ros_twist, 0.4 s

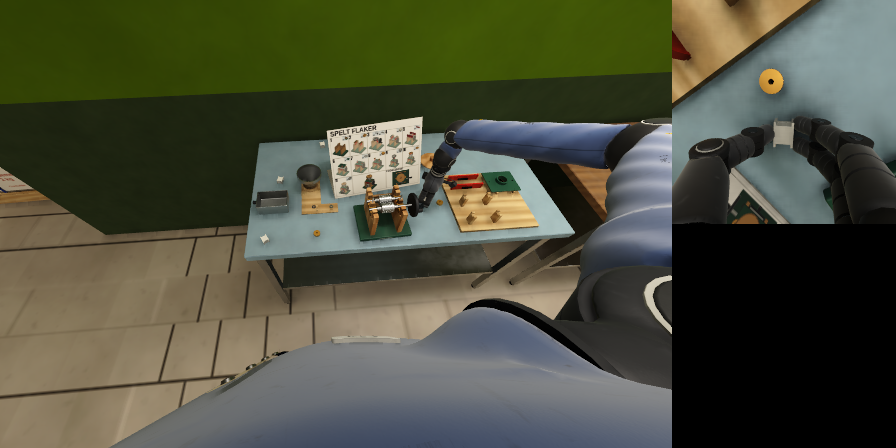R 740 -563 10, 6 -6 -100, -75 66 -9, 21, tips 0 -23 176, 15 20 178, -15 21 178. Base. Camera 126 -24 899, 53 -11 -84, -20 -98 0

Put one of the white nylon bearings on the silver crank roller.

twist: {linear: {x: -0.001, y: 0.001, z: 0.009}, angular: {x: 0.00, y: 0.00, z: 0.00}}
gripper: {position: 0.006}
thumb: {thumb_x: 0.000, thumb_y: 0.000, thumb_z: 0.000}
index: {index_x: 0.000, index_y: 0.000, index_z: 0.000}
middle: {middle_x: 0.000, middle_y: 0.000, middle_z: 0.000}
cmd_vel: {linear: {x: 0.000, y: 0.000}, angular: {z: 0.000}}
